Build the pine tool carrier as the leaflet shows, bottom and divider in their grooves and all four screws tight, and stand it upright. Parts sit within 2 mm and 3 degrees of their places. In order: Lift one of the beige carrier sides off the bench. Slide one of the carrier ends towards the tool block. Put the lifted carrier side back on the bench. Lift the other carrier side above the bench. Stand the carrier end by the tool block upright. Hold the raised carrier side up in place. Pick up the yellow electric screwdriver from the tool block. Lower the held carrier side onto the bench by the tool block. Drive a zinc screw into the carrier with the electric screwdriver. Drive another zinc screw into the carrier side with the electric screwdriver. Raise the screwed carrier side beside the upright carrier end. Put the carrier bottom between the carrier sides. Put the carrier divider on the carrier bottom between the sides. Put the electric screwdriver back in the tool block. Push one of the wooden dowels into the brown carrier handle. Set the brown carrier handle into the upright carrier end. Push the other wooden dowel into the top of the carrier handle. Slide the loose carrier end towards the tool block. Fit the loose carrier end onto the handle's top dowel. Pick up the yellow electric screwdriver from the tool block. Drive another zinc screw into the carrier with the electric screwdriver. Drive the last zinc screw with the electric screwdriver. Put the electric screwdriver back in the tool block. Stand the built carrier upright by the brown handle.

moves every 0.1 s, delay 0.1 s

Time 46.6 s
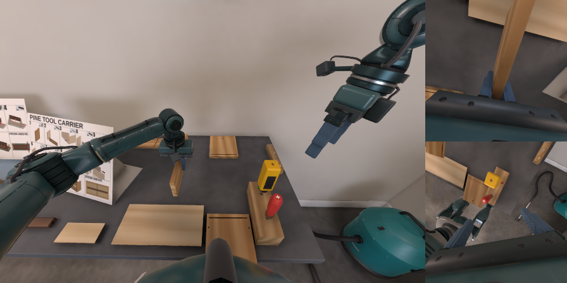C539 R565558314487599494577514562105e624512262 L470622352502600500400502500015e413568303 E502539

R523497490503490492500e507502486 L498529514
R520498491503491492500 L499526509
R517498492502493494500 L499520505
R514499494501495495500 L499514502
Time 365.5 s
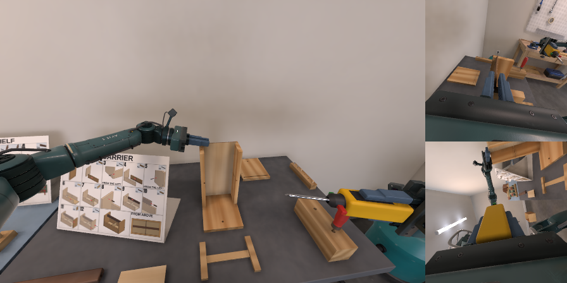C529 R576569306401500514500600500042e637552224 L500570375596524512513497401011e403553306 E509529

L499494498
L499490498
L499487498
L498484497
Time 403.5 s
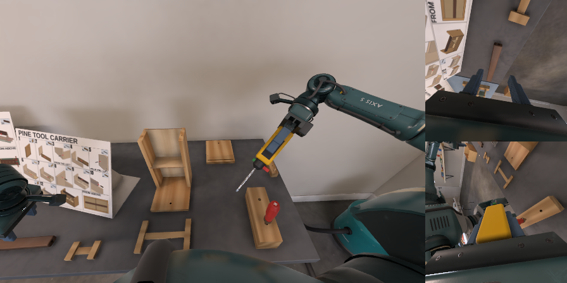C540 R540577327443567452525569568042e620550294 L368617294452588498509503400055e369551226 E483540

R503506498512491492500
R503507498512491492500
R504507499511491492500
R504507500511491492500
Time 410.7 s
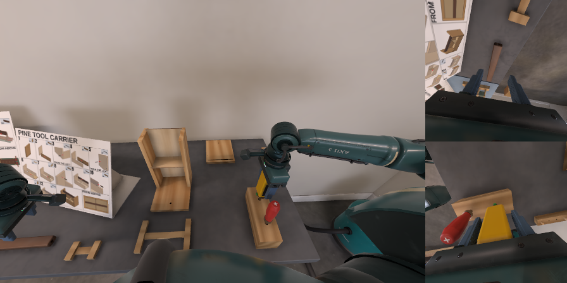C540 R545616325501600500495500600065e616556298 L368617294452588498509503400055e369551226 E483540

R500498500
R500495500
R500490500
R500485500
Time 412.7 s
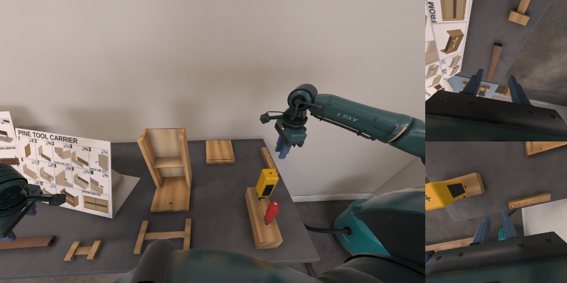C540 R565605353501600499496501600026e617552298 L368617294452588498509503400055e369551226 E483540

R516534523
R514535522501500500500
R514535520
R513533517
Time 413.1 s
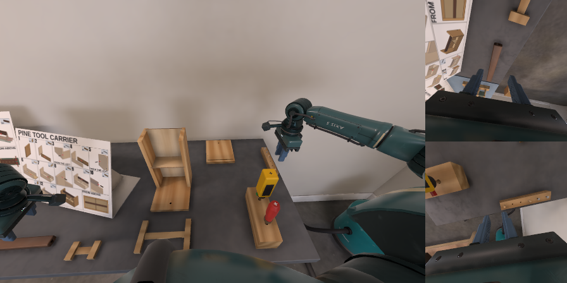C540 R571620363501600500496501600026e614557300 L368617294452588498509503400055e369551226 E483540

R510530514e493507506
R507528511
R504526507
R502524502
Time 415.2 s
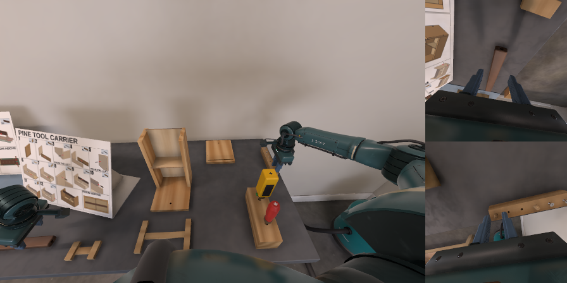C540 R575642368501600500496500600026e609564303 L356640294452588498510503400055e370558229 E483540

R500504500 L488520500
R500505500 L491517500
R500505500 L493515500
R500504500 L493513500
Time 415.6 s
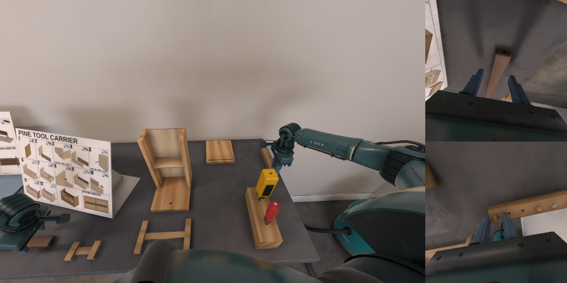C540 R575644368501600500496500600026e609565304 L352648294453588498509502400055e371561231 E483540

R500502500 L494511500e501501505
R500502500 L496509500
L497505500
L498503499
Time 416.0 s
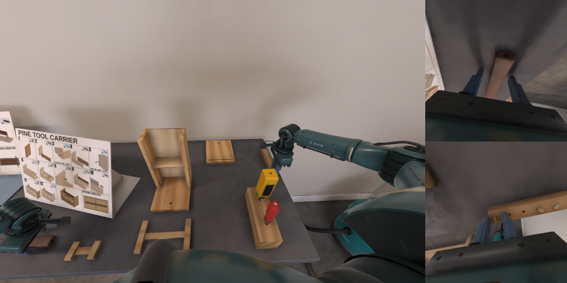C540 R575645368501600500496500600026e609565304 L350652294453588498509502400055e372562232 E483540

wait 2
L500500500
hold
R500500500500500500474 L500500500500500500460
L500500500500500500460
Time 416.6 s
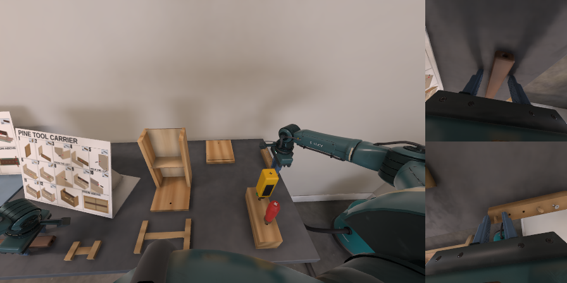C540 R575645368501600500496500600026e609565304 L350652294453588498509503400053e372562232 E483540

L500500500500500500460
L500500500500500500460
hold
hold
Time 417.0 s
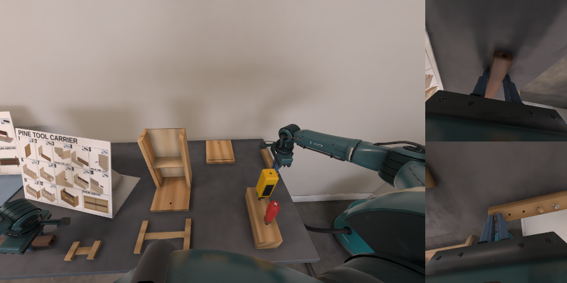C540 R575645368501600500496500600006e609565304 L350652294453588498509503400032e372562232 E483540

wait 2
R500498500 L500499500
R500496500 L501498500
R500492500 L501495500
R499488500 L501491500
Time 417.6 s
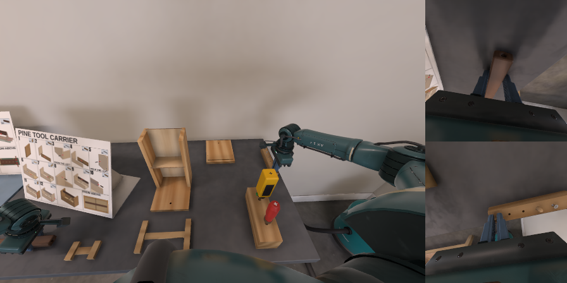C540 R575644368502600500496500600006e609564303 L350652294453588498509502400032e372561232 E483540

R498483500 L501489500
R496480499500499500500 L501487500
R491477499500497500500 L502486500
R485475497500496500500 L503484500
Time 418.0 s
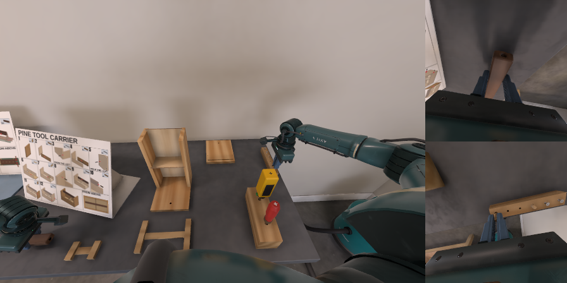C540 R574636367502600500495500600006e610562303 L350647294453588498509503400032e371559230 E483540

R478473496499495500500 L505483501500500498500
R473473495499494500500 L507482500500500496500
R468472495500492500500 L509482499500500495500
R465471494500491500500 L512482499501500493500
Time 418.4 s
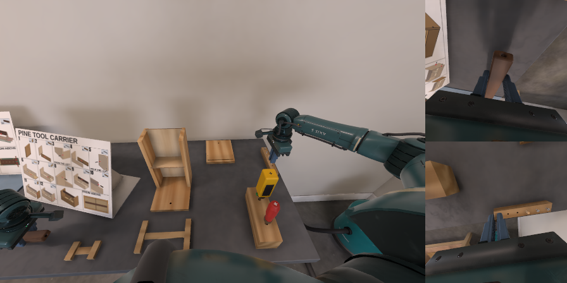C540 R563625366502600500487500599006e609560306 L353639294457590498509502400032e370556227 E483540

R463472494500492500500 L515482499501500490500
R464473495500492500500 L517482499500500489500
R465474494499491500500 L518481500500500488500
R466475491499490500500e485493514 L519482499500500488500
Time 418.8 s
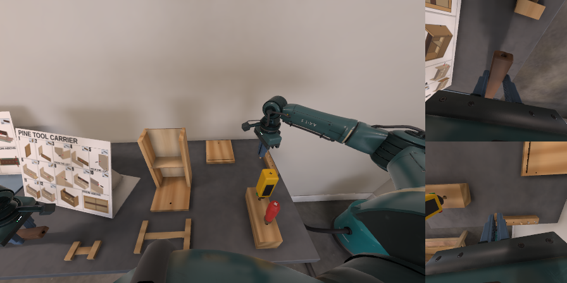C540 R548613363502600501474500597006e602559312 L360632294470596499509502400032e369553223 E483540

R466478487500489500500 L520481498501500487500
R466483484500488500500 L520480499501500487500
R466490478500487501500 L520480499500501487500
R466495473500485500500 L520481500500501488500
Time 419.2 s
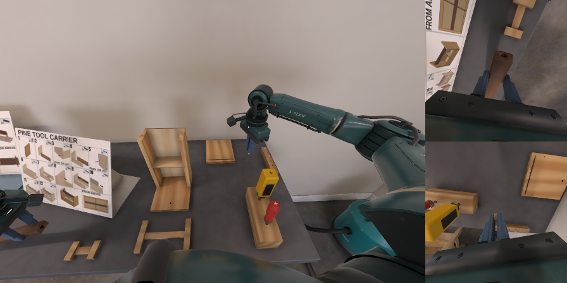C540 R533604357502600501458500591006e596557317 L369623293490599500509501400032e369550220 E483540

R466498470500484500500 L519481500501500488500
R466500470499484500500 L519480500501500487500
R467501470499484500500 L519481500501500487500
R468501470500484500500 L519482500500500487500e499494498
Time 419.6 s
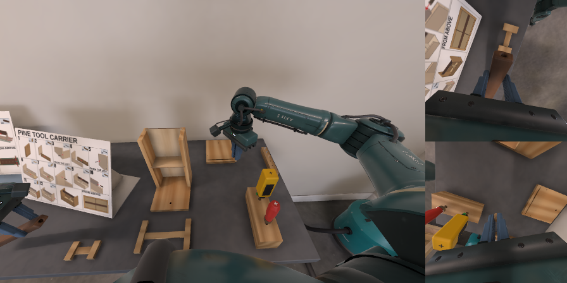C540 R518603344502600501438500579006e588558320 L378614293509600502509501400032e368549218 E483540

R468500470500484501500 L518483500500500487500
R467500470499484500500 L518484501501500487500
R466501471500484500500 L517486500501501488500
R465504473500484500500 L516487500501501488500
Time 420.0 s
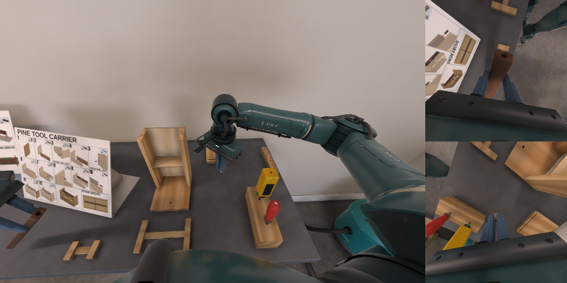C540 R504603331501600501421501562006e577560324 L386606294528596503509500400032e368547217 E483540

R465508478500484501500 L516488500501500487500
R464511483499485500500 L516489500500500487500
R463515491500485500500 L515489500500500487500
R463519497500485501500 L515489501501500487500
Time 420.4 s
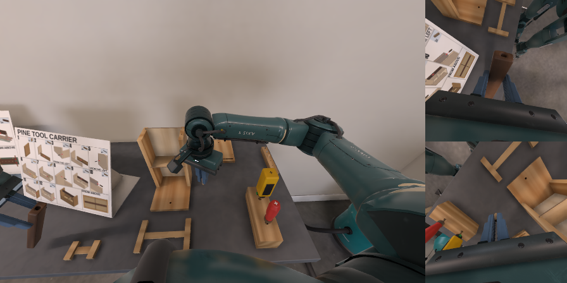C540 R489606322501600501409501542006e562562327 L393601293545589503508500400032e368547217 E483540

R462522500500485501500 L515489500501500487500
R462524501500486500500 L516489500501501488500
R464526502500486500500 L516489500501500488500
R467526503500487501500 L516490501500500487500
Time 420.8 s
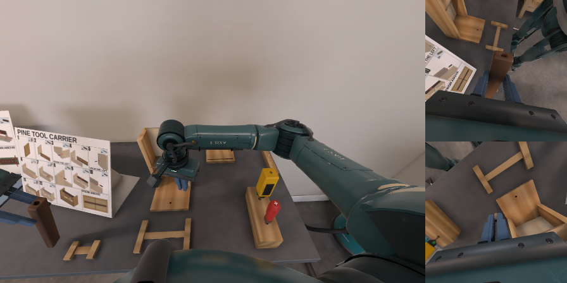C540 R473616322501600501402501521006e546566326 L400596294561579504507500400032e368548217 E483540

R472524504501490501500 L515490501500500487500
R476523505501492501500 L515489501501501487500
R483523505500495501500 L515489501501501487500
R489523506 L515489501501500487500
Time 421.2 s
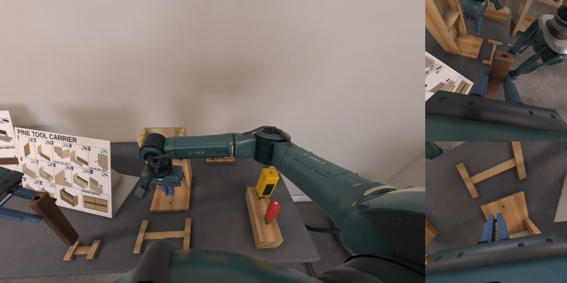C540 R461627323500600501400500506006e536569323 L406591294576565505507499400032e368549217 E483540

R494522507500499500500 L514490501501500489500
R496520507 L512490501500500490500
R497516506 L509492501500500492500
R498512505 L507494501500500494500
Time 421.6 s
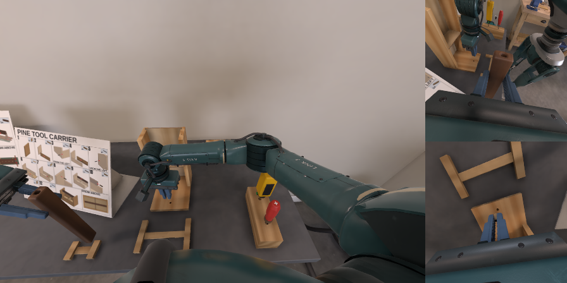C540 R459636326501600501400501505006e533572321 L412587294585552505507498400032e368550218 E483540

R498508503 L505496500501500496500
R499505502 L504497499501500497500
hold
L501499500
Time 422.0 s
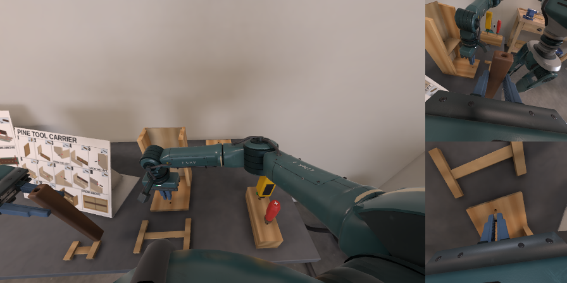C540 R458639327501600501400500505006e533573320 L414585294588547505507499400032e368550217 E483540

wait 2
E508502
E531508
E560515
E581520
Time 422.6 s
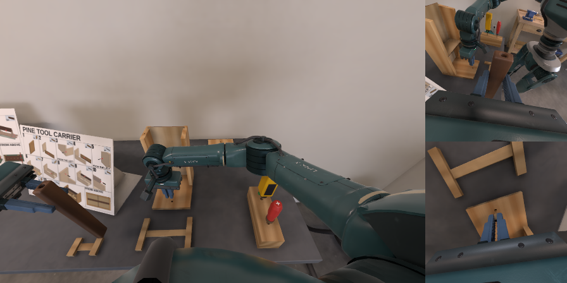C541 R464639330501600501401500511006e539572318 L419585300588547500500499400032e368550226 E487541

E581520
E558514
hold
hold
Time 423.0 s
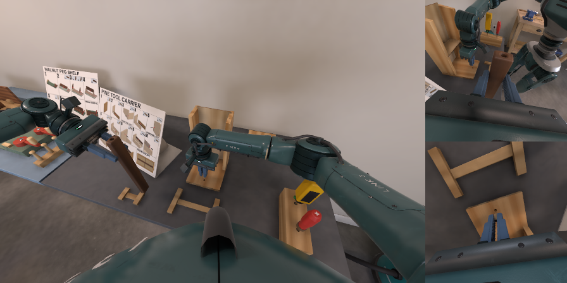C545 R496637337501600501409500541006e564571303 L444583323584547473470499405032e373548268 E504545

hold
hold
hold
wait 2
Re500492502
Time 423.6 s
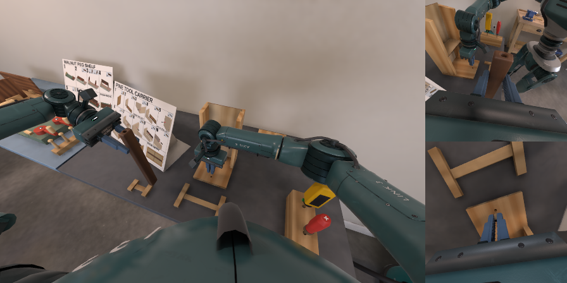C546 R499637338501600501410500543006e565571302 L446583324583547471467499406032e374548271 E506546

Re500483505
Re500478507
Re499478508
R500500500e498477507
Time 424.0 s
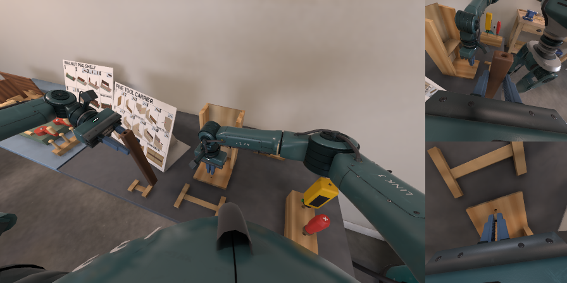C546 R499638338501600501410500543006e565563305 L446584324583547471467499406032e374548271 E506546

hold
hold
hold
hold
R500503500
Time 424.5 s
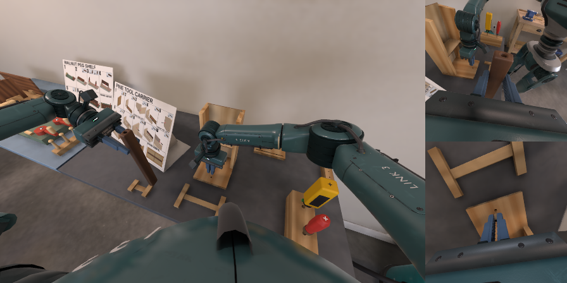C546 R499638337501600501410500543006e564560306 L446584324583547471467499405032e374548271 E506546

R500505500
R500507500
R501507499
R501507499
